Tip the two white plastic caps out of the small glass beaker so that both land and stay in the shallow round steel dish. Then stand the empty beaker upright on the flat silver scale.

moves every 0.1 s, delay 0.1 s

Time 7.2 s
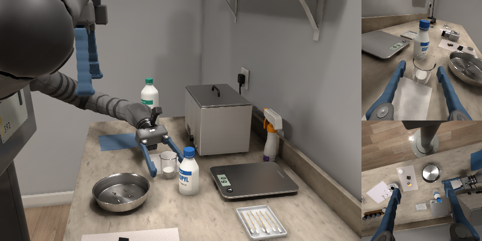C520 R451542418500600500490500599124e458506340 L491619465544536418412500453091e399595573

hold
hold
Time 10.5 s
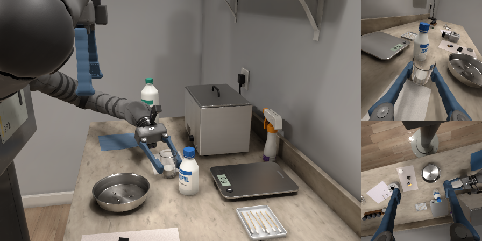C520 R451542418500600500490500599124e458506340 L491617465545536418412500452046e399594573

L498485496
L498484495501501499500
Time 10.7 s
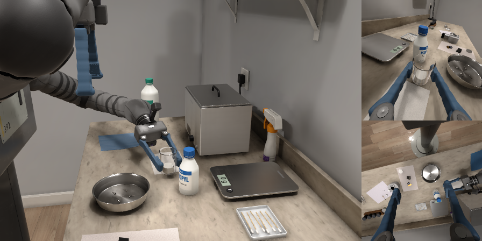C520 R451542418500600500490500599124e458506340 L490614464545536418412500452046e400593573

L497483493502502497500
L496483490503504494500
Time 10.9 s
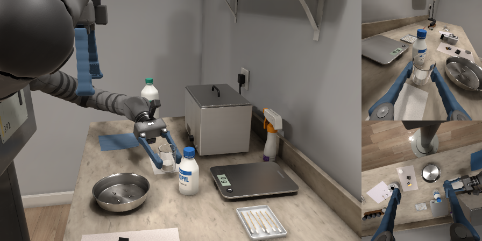C520 R451542418500600500490500599124e458506340 L490612463544537418412501453046e400593573

L494484488504505490500
L494484486505506487500
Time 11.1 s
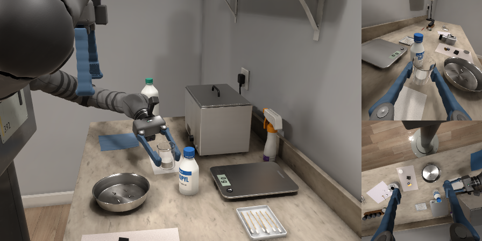C520 R451542418500600500490500599124e458506340 L489609462544537418411505455046e401592573

L494485485506507485500
L494487485507508484500
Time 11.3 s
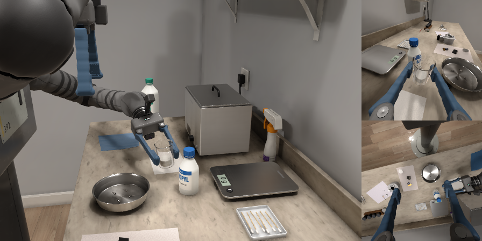C520 R451542418500600500490500599124e458506340 L488606458544535417410517459046e403592573

L493489485508508483500
L492490484508508482500
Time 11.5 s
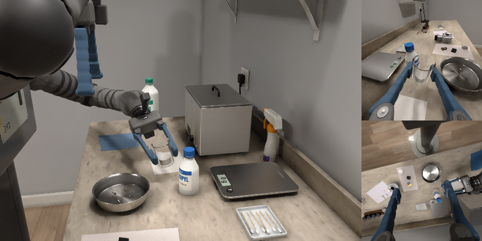C520 R451542418500600500490500599124e458506340 L487604456543535417410527465046e404591572

L492491483508508482500
L491491482508509482500
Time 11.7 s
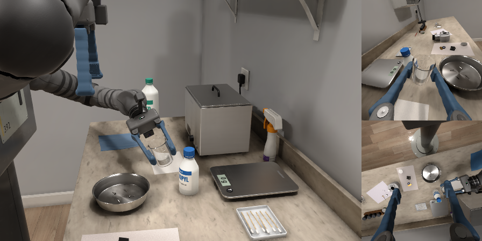C520 R451542418500600500490500599124e458506340 L486602454543534417412536469046e405591572

L491492481508509482500
L491494481508508483500
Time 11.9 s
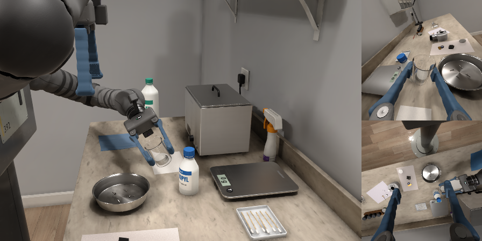C520 R451542418500600500490500599124e458506340 L484601450542534416416549477046e408591571

L492495481508508484500
L493497482507507484500
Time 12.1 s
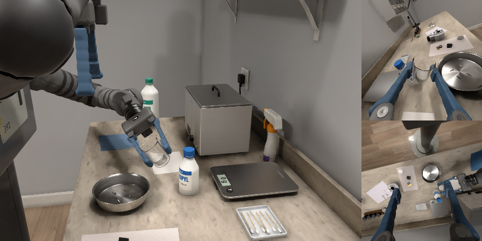C520 R451542418500600500490500599124e458506340 L483600447542534416419556482046e408591571

L493498481507508484500
L493499482507508483500
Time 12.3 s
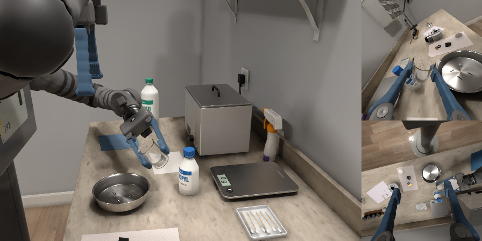C520 R451542418500600500490500599124e458506340 L482599444541533415426566490046e411592569

L493499482508508483500
L493500484508507484500
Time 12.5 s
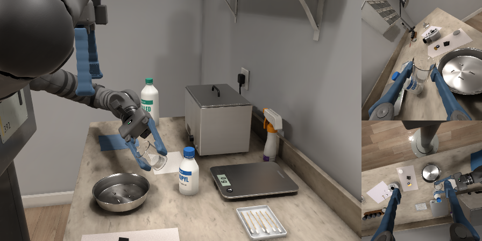C520 R451542418500600500490500599124e458506340 L481599441541533415431572495046e412592568

L494501487507507484500
L495501489507507486500
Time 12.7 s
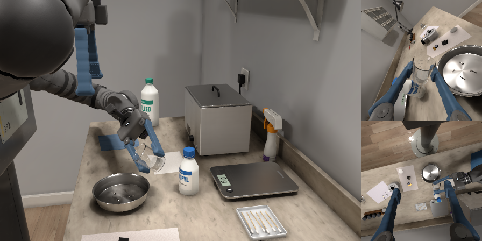C520 R451542418500600500490500599124e458506340 L479599438540533415440580502046e415592566

L497502490506506487500
L498502492505505490500
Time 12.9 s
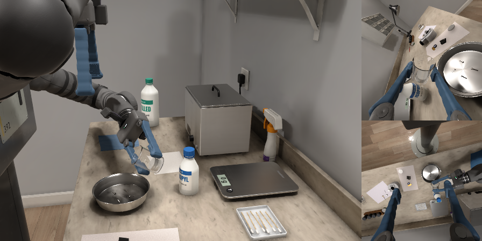C520 R451542418500600500490500599124e458506340 L479600436540533414447584508046e416592566

L499502494504504491500
L499502496503503494500
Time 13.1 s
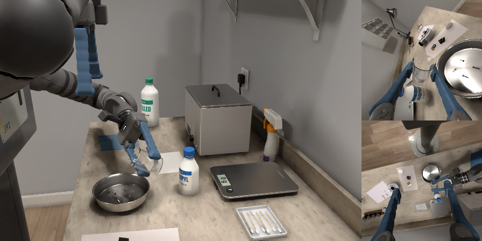C520 R451542418500600500490500599124e458506340 L478600435539533414451587511046e417592565

L499501497502502496500
L499501498501501498500
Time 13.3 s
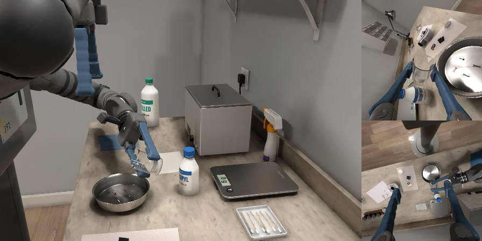C520 R451542418500600500490500599124e458506340 L478600434539533414455588513046e417592565

hold
hold
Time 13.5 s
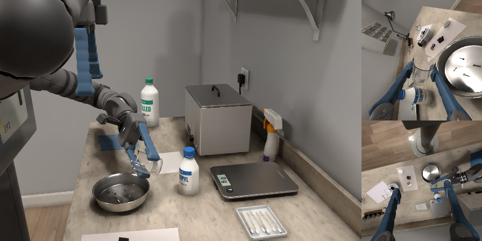C520 R451542418500600500490500599124e458506340 L478600434539533414456589514046e418592565

L500501499501501497500
L500502499502502494500
L499503499503504491500e502494502
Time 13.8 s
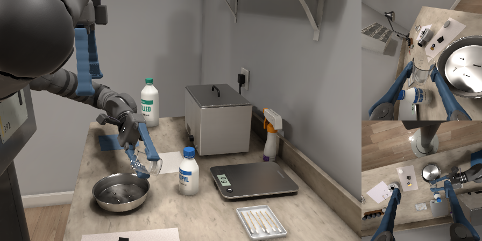C520 R451542418500600500490500599124e458506340 L478601434539533414457589515046e418592565

L499504499504504489500e502493503
L498504499505505487500e502494503
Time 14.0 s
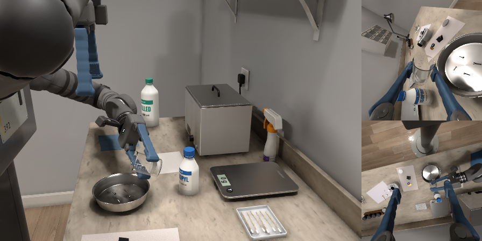C520 R451542418500600500490500599124e458506340 L478601434539532414463591517046e418590565

L498505498505505487500e501496502
L498504498505505487500e500497501
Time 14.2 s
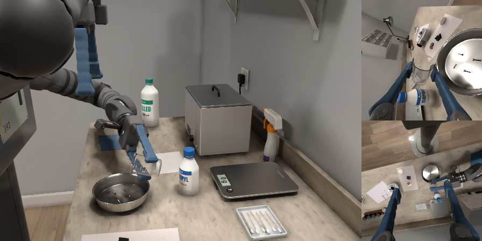C520 R451542418500600500490500599124e458506340 L478602433539532413468593520046e418590566

L498503498504504487500e500498501
L497503499504504487500
